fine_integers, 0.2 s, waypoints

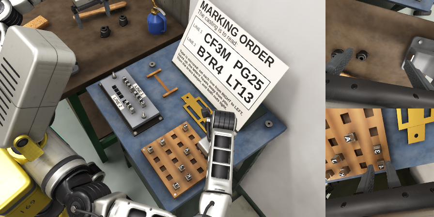R 417 -350 55, 0 0 -100, 97 -23 -1, 25. L 518 322 164, 0 0 -100, -97 23 0, 110. Base. Camera 52 -487 912, 38 37 -85, 67 -74 -2
41713,-34999,5510,-24633,-19405,15,2476,51812,32243,16395,19426,-24674,37,11000,0,0,0

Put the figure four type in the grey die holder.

41719,-35653,4931,-24688,-19427,36,2476,51819,32257,16388,19428,-24673,33,11000,-15,-5,-3
